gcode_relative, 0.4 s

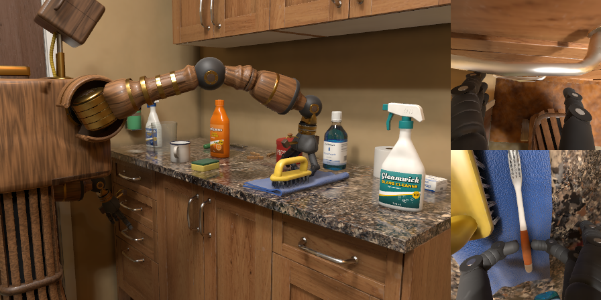R 634 -572 924, 2 13 -99, 10 99 13, 17, tips 0 -19 129, 23 91 138, 0 15 130, -23 92 137. L 352 237 594, 48 0 -88, 0 -100 0, 126, tips 0 76 145, 23 -74 147, 0 -74 147, -23 -74 147. Camera -391 -1399 1227, 63 76 -17, 77 -64 0

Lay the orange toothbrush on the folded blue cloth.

T1 G91 G1 X-2.1 Y1.4 Z47.8 A-0.9 B-5.3 C-0.5 S36.5
T1 M100 (thumb) 0.0 -1.6 0.0
T1 M100 (index) 0.0 4.4 -3.3
T1 M100 (middle) 0.0 2.3 0.2
T1 M100 (ring) 0.0 3.7 -2.5
